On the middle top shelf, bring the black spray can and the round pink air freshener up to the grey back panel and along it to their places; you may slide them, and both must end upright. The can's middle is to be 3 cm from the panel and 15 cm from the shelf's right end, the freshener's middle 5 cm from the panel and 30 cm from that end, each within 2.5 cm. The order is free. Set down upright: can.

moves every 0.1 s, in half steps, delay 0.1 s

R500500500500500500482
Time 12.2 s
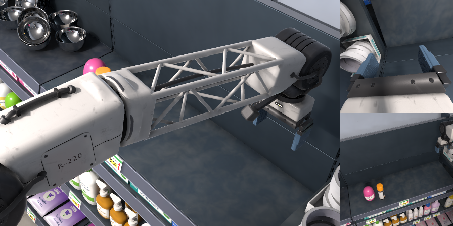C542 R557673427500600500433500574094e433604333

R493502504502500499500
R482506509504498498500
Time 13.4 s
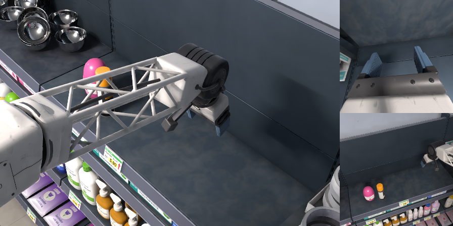C542 R518685449521594528425496566076e414604316

R405528552521492484500
R404528553519494485500
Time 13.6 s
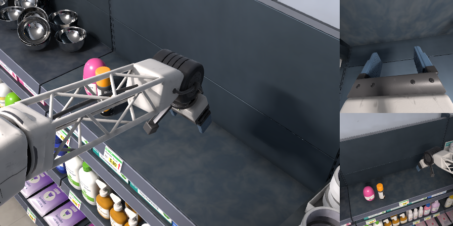C542 R508688455525590536423495564076e412605312

R405528555519494485500
R405528555521492484500
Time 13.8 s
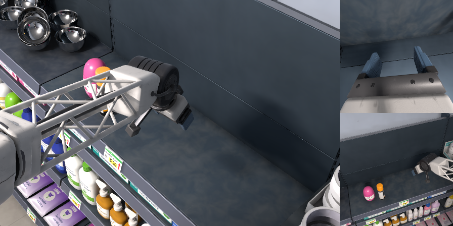C542 R498691461529586543422496562076e411606308

R405530555521492484500
R405526555522492486500
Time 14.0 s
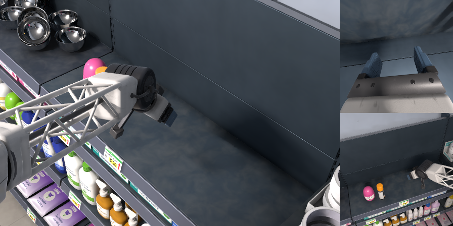C542 R490693465532582548420496560076e412606305

R405526555522492486500
R406526554519492485500
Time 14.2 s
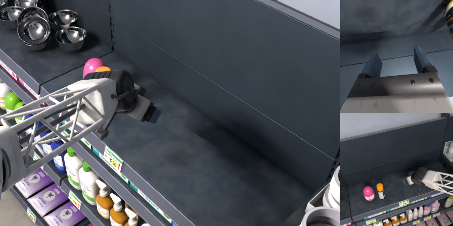C542 R478697472535574557418496557076e413607304

R408526553519492485500
R408528553519492485500
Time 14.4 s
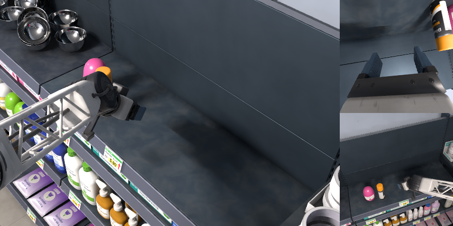C542 R468699478538568562416497555076e415608304

R411526558520492487500
R416528567520492487500
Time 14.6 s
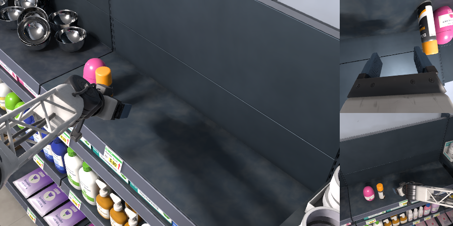C542 R458702483540562568415497552076e417611305

R427526572519494485500
R442522571519494485500
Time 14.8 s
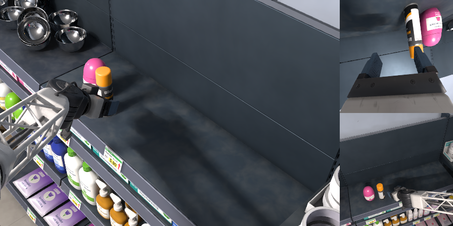C542 R449705491541555573413498550076e419616309

R463516563518494486500
R480512547513494491500
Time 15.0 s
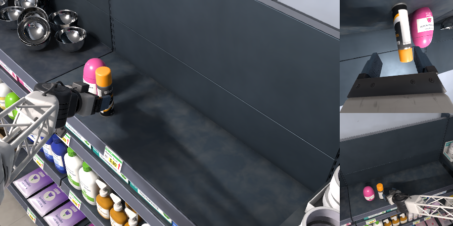C542 R444707498542548577412499548076e420622314

R491506530509496495500
R498502513
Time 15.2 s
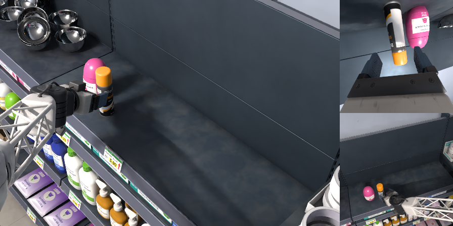C542 R442708502542544580411500546076e420627317

R500500504
hold
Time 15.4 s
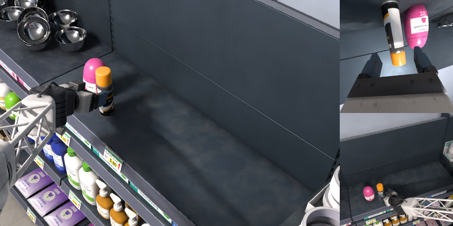C542 R442709503542543580411500546076e420628318

hold
R505508509
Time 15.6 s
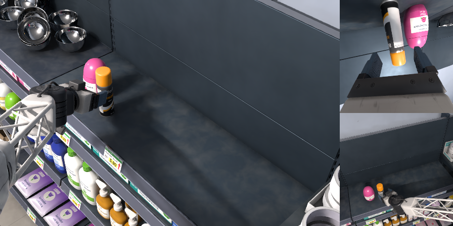C542 R442708503542542580411500546076e420628318

R510514519
R516524535e500504543
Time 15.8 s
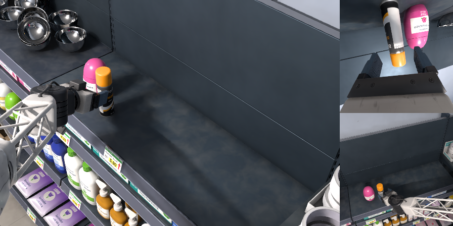C542 R442709504542542581411500546076e420628319

R521526543
R520524542
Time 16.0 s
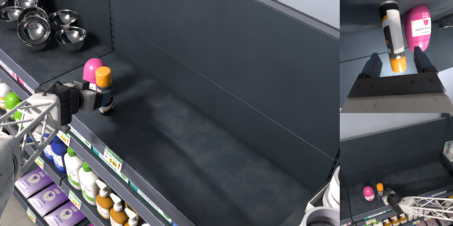C542 R444712509542543580411500546076e420629323

R518520534
R514514527
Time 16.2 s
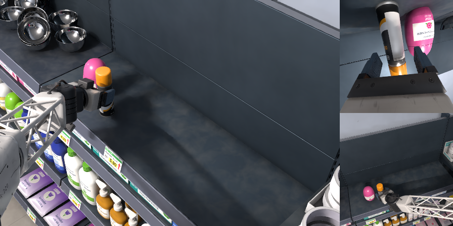C542 R446714513542542580411500546076e420630328

R511512521
R507506512
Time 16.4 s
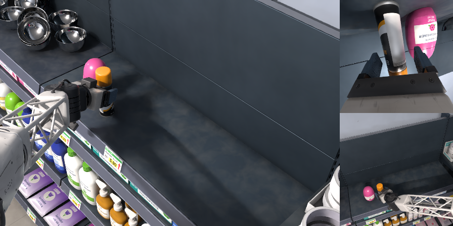C542 R448716515542543580411500546076e420631332

R502502504
hold
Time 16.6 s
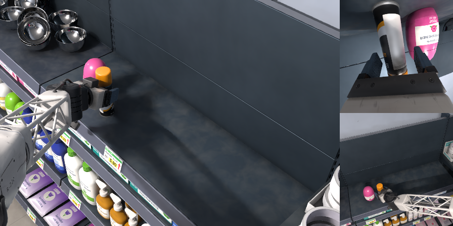C542 R449717517542542580411500546076e421632333

R500500500500500500465
R500500500
hold
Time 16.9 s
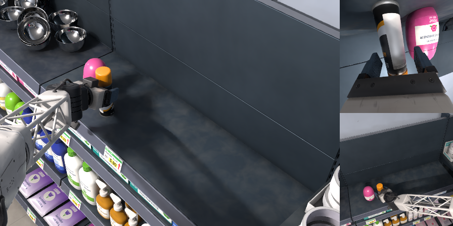C542 R449716517542542580411500546076e421632333

hold
hold
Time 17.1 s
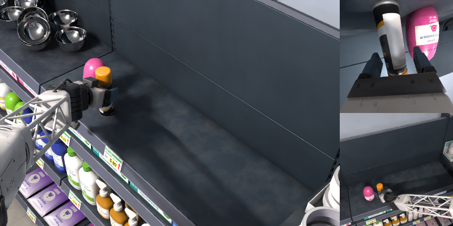C542 R449716517542542580411500546066e421632333

hold
hold
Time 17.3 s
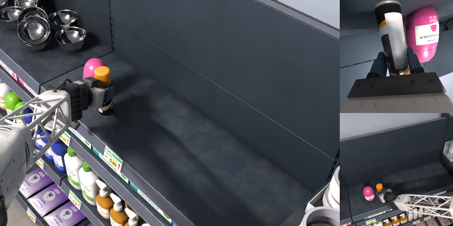C542 R449716517542542580411500546047e421632333

hold
R500500500500500500493
R500496500500500500504
R500492500
R500488500
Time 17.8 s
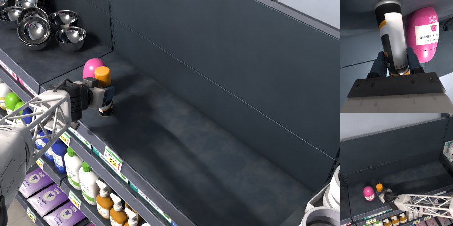C542 R449716517542542580411500546047e421632333

R500490500
hold
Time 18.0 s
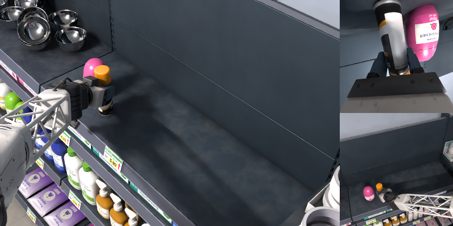C542 R449715517542543580411500546047e421631333

R500498500
hold
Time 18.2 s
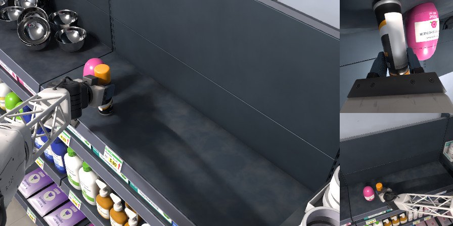C542 R449714517542542580411500546047e421631333

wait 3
R512498501500502500500
R527498504500506500500
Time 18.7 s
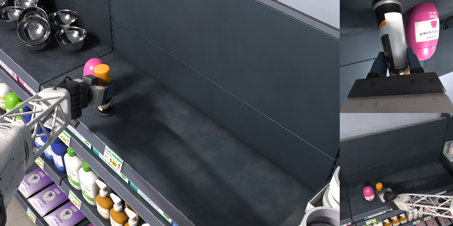C542 R449714517542543580411500546047e421631333

R549500508500508500500
R572500512500512500500
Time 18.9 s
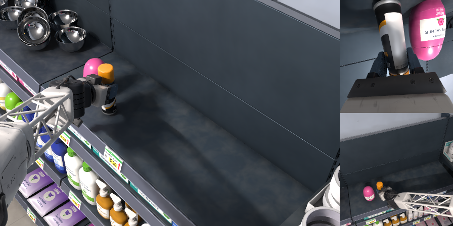C542 R452714517544543579413500548047e421631334

R592500515502516499500
R606500517501518497500e513498543
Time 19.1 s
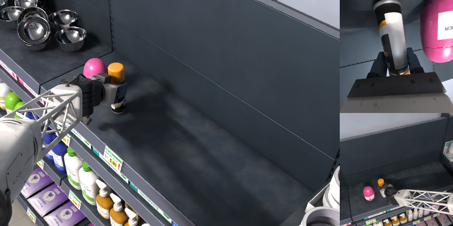C542 R461714519547543577415500552047e421631336

R610500516499520498500e516496548
R612500516500520500500e519500549
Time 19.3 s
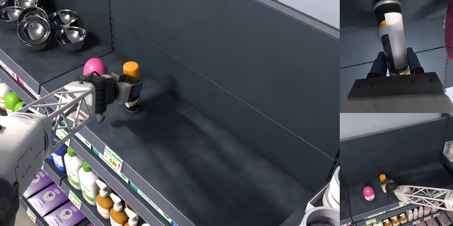C542 R473714521553542574418500558047e423631341

R612498516500520500500
R614498510500520500500
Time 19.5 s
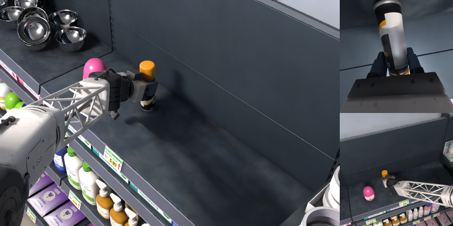C542 R482714522557542571422500562047e425631346

R613500495500520500500
R609498479502518499500
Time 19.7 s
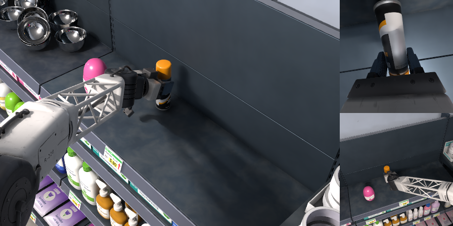C542 R494714523561543566427500568047e427631351

R601498460
R593500444500504500500
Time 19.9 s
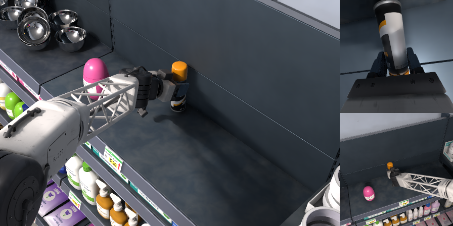C542 R508714520566542562432500573047e429632353

R584498428
R578498421e497496456
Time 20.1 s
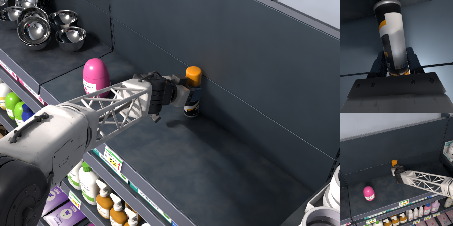C542 R516714516567542561432500574047e431632351

R574498418e495496455
R573500416e494500458
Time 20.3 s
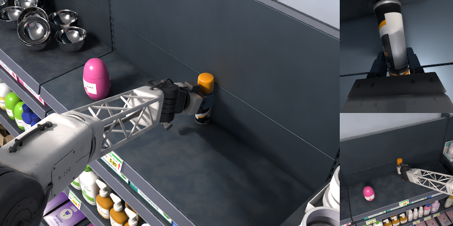C542 R526714505567542561432500574047e431632346

R573500416e493504461
R574500418e492506463
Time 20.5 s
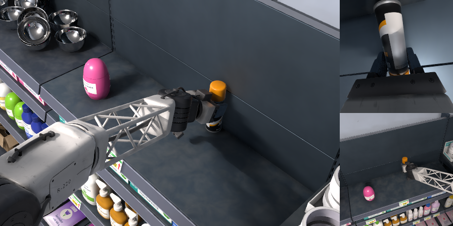C542 R534714496567542561432500574047e430632341

R574498418e492508468
R576500417e491510471
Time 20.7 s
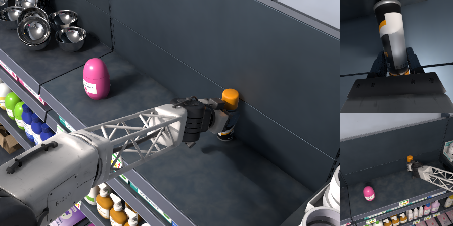C542 R540714490567542561432500574047e429633337

R576500417e491514475
R574498418e492514477
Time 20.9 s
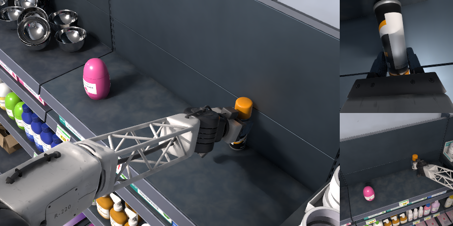C542 R550714479567542561432500574047e428634334

R573498419e492516481
R568500423e494518485
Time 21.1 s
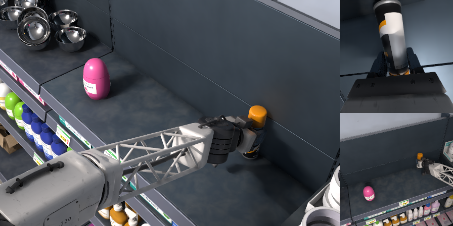C542 R558714470567542561432500574047e427635332

R559500435
R545502449
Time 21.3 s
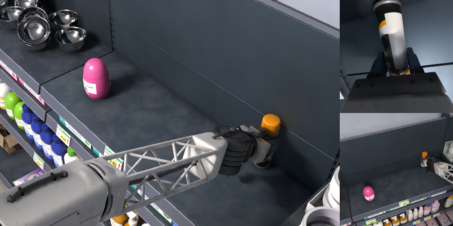C542 R566714462567543561432500574047e427637330

R527508470
R512514485
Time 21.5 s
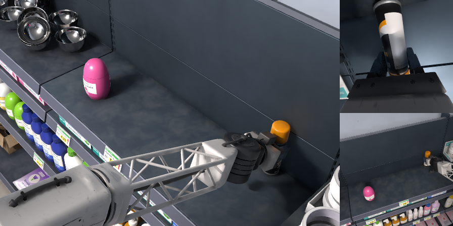C542 R569714458567542561432500574047e427638329

R506510495
hold
